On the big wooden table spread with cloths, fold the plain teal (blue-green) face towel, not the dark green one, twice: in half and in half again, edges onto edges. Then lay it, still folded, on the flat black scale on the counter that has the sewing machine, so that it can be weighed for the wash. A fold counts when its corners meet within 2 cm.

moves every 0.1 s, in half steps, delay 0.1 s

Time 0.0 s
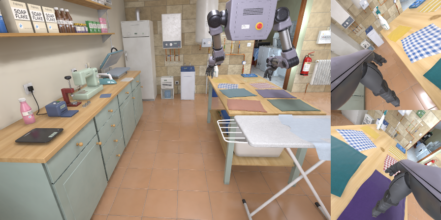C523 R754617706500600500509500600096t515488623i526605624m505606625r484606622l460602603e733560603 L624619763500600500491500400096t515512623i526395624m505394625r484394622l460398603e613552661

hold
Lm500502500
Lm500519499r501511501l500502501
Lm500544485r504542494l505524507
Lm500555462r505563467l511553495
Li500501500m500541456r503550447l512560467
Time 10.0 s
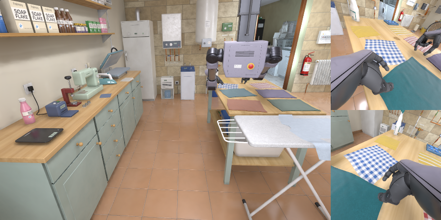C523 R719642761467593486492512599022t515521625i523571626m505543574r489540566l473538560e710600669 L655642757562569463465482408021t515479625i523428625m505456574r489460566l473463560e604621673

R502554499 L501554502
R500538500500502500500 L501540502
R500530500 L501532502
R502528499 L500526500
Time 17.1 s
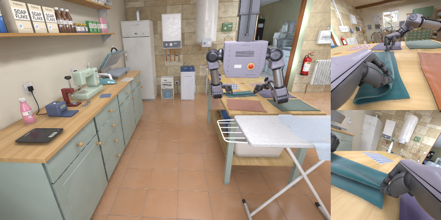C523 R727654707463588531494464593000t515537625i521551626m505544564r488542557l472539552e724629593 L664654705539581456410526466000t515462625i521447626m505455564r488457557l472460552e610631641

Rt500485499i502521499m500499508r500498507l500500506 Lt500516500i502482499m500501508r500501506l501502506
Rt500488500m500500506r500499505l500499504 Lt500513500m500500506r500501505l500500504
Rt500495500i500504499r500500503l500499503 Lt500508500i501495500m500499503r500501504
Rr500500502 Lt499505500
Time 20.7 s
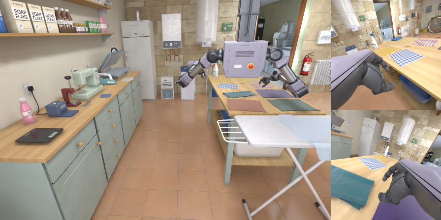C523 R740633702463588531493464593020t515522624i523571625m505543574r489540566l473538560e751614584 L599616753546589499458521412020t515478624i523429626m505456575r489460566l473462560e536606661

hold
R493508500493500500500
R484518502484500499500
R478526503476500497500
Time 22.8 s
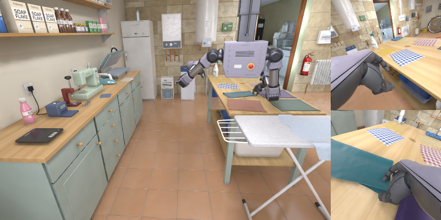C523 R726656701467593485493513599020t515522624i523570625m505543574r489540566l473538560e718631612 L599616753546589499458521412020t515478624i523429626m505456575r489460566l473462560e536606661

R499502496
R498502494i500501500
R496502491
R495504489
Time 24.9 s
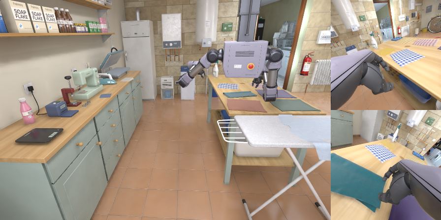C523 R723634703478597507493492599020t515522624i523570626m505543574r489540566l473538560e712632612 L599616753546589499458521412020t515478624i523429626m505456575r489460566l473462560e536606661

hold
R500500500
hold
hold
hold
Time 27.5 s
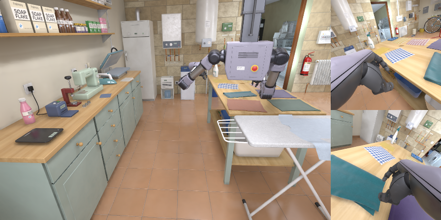C523 R722633704479597508493490599020t515522624i523570626m505543574r489540566l473538560e704626613 L600616732546589498456521413020t515478624i523429626m505456575r489460566l473462560e535606642

R499500537500498500500 B483497498
R499500533 B484497497
R500498534 B484496497
R500498534 B485496498
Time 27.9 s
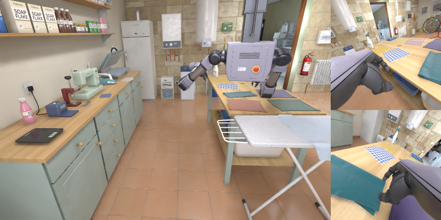C523 R722633704479597508493490599020t515522624i523570626m505543574r489540566l473538560e703623611 L601616725546589498456521413020t515478624i523429626m505456575r489460566l473462560e535606635

R499500533 B485497498
R499500533 B485498498
R497500531500498500500 B485497498
R500500527 B486497498
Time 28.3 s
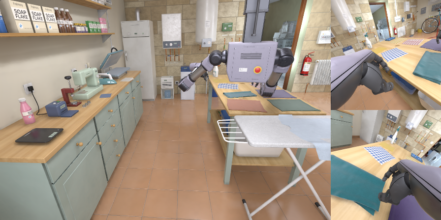C523 R722633704479597509494490599020t515522624i523570626m505543574r489540566l473538560e703620610 L601616719546589498455521413020t515478624i523429626m505456575r489460566l473462560e534606629

R502500528 B487497498
R500500527 B488498498
R498498526 B489498498
R499500523 B490498499
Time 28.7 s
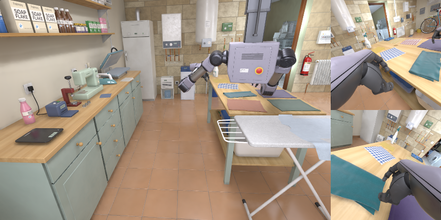C523 R722633703478597508493490599020t515522624i523570626m505543574r489540566l473538560e703616608 L601616713546589497454521414020t515478624i523429626m505456575r489460566l473462560e534606624

R499500520 B491498499
R497500517 B492498499
R499498516503498500500 B493499499
R500498514 B494499499
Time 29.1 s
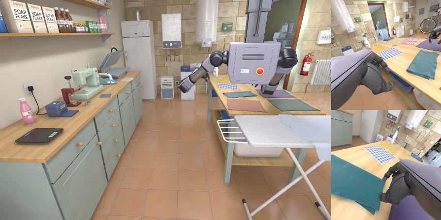C523 R722633703479597508494490599020t515522624i523570626m505543574r489540566l473538560e702614607 L602616709546589497454521414020t515478624i523429626m505456575r489460566l473462560e534606620

R500500510500500500500 B495499499
R500502507 B496499499
R501500504
hold
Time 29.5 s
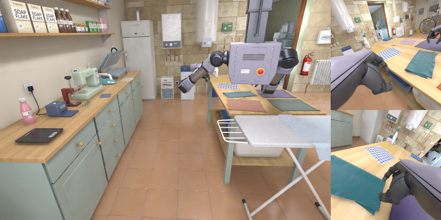C523 R722633703478597509493490599020t515522624i523570626m505543574r489540566l473538560e703613606 L602616707546589497454521414020t515478624i523429626m505456575r489460566l473462560e534606618

hold
R502504496497500500500 L518508497497506502500
R503508490496500501500 L539518490495514506500
R508510487493500500500 L563526485492520510500
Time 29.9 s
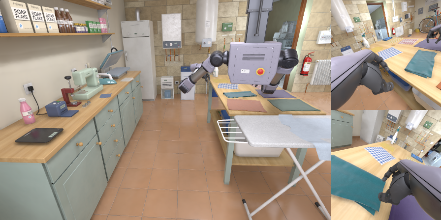C523 R722633703478597508493490599020t515522624i523570626m505543574r489540566l473538560e703613606 L603617706545589495452520414020t515478624i523429626m505456575r489460566l473462560e536608619

R510514483492500499500 L576532483491524511500
R509516481490500500500 L582536481489528512500
R508516480490500500500 L581536480488530514500
R506516481490500500500 L585536479488530514500
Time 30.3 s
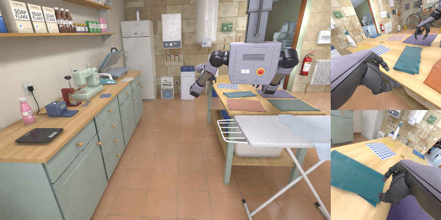C523 R724636699479598502493496600020t515522624i523570626m505543574r489540566l473538560e704613605 L618624702536591482437510423020t515478624i523429626m505456575r489460566l473462560e562619624

R509516481490500500500 L588536479488530514500
R509516481490500500500 L585536479488528514500
R507516483490500500500 L585536479488528514500
R506516484490500500500 L587538478490530514500
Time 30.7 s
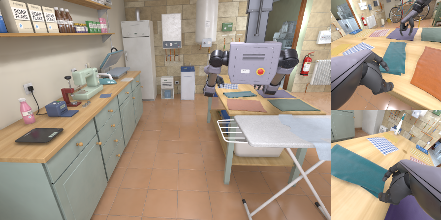C523 R726639695479598495493504600020t515522624i523570626m505543574r489540566l473538560e705614604 L636632697522592466421496439020t515478624i523429626m505456575r489460566l473462560e591622629

R507516485490500500500 L583536479490530514500
R506514488490500500500 L574536480489526512500
R503514490492500499500 L563534485491522511500
R503520490 L544532489496516508500
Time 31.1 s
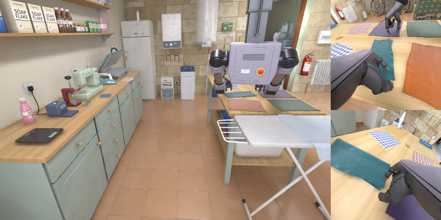C523 R727643691480597487494511599020t515522624i523570626m505543574r489540566l473538560e706614604 L654640692504589455410484459020t515478624i523429626m505456575r489460566l473462560e614616631

R502526489 L527532493498508504500
R502532489498500501500 L512538496
R501534494 L504538499
R502532499 L502536499502500499500
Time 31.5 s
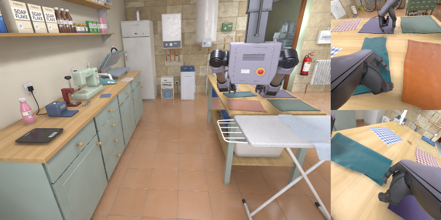C523 R728648689480597485493514599020t515522624i523570626m505543574r489540566l473538560e706615602 L661648691497588452408479467020t515478624i523429626m505456575r489460566l473462560e620613631

R500528500 L500532500
R500518500 L500520500
R500506500
hold
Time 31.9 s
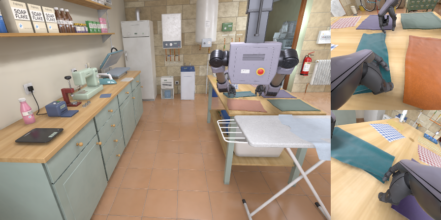C523 R728654689480597485494514599020t515522624i523570626m505543574r489540566l473538560e706616601 L661654691497588452408479467020t515478624i523429626m505456575r489460566l473462560e619613631

hold
R499506498 L500506500
R499512498 L500510500
R499510498 L500510500
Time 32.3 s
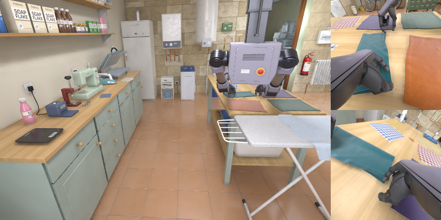C523 R728655689480597485494514599020t515522624i523570626m505543574r489540566l473538560e706616601 L661655691497588453408479467020t515478624i523429626m505456575r489460566l473462560e619614630

R500506500 L500508500
R500504500
hold
Ri500501500 L497500500
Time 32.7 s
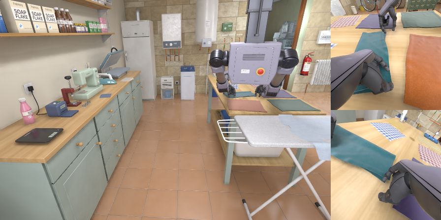C523 R728656689480597485494514599020t515522624i523570626m505543574r489540566l473538560e706616600 L661656691497588453408479467020t515478624i523429626m505456575r489460566l473462560e619614630

L496500501
L494500499
L493500497
hold
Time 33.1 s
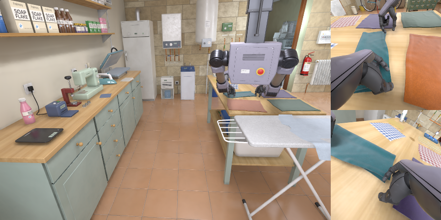C523 R728656689480597485494514599020t515522624i523570626m505543574r489540566l473538560e706617600 L660656691497588453408479467020t515478624i523429626m505456575r489460566l473462560e618614630

L496502498
hold
Ri500501500 L497500500
Li500501499
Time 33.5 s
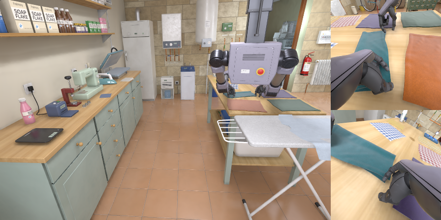C523 R728656689480597485494514599020t515522624i523570626m505543574r489540566l473538560e706617600 L659656690497588453408479467020t515478624i523429626m505456575r489460566l473462560e618615630

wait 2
L500502500
R500502500 L500504500
Li500500501
hold
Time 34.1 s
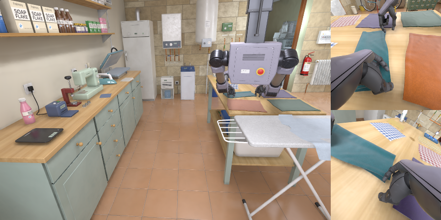C523 R728657689480597485494514599020t515522624i523570625m505543574r489540566l473538560e706617600 L659657690497588453408479467020t515478624i523430625m505456575r489460566l473462560e618615630

L497500500i500499501
L496500498
L494502499i500499500
L493502497
L493502497
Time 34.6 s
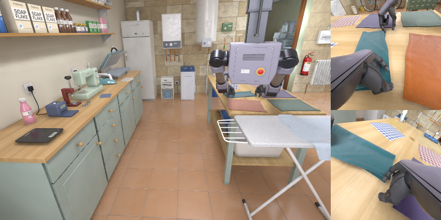C523 R728657689480597485494514599020t515522624i523570625m505543574r489540566l473538560e706617600 L659657690498588453408479467020t515478624i523429626m505456575r489460566l473462560e617615630

Ri500502501 L495502496
hold
Li500502499
hold
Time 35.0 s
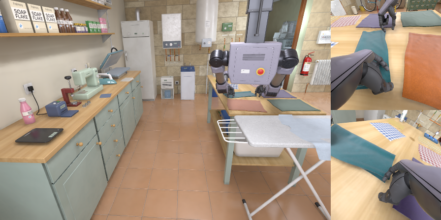C523 R728656689480597485493514599020t515522624i523570626m505543574r489540566l473538560e706616600 L658657690498588453408480466020t515478624i523428626m505456575r489460566l473462560e617615629

Li500502499
Li500502500
Ri500502500 L498500501
hold
L498500504
L499500506
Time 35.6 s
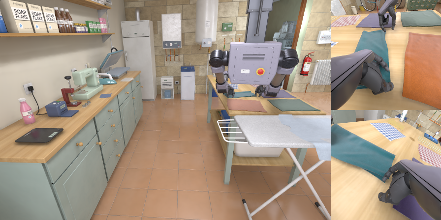C523 R728657689480597485494514599020t515522624i523570626m505543574r489540566l473538560e706617600 L658657690498588453408479467020t515478624i523430625m505456575r489460566l473462560e617615630

L497500507
hold
R499498498 L500498500
R499478498i500502500 L499478498
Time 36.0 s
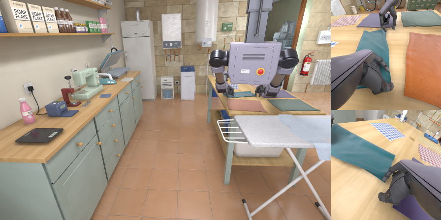C523 R728656689480597485494514599020t515522624i523571626m505543574r489540566l473538560e706617600 L657657691497588453408479467020t515478624i523430625m505456575r489460566l473462560e616615631

R500458500502498499500 L497456500
R500446503508492494500i500499500 L491446504i500499500
R498446501514486492500 L485448503
R498458497513484494500 L483460500
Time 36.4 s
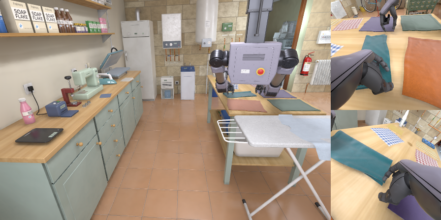C523 R728647689483598489490510599021t515522624i523572626m505543574r489540566l473538560e706616601 L656647692498588453408480466020t515478624i523430625m505456575r489460566l473462560e616614631

R499470496511488495500 L487470499
R499484498 L494484502
R500496500502498499500
hold
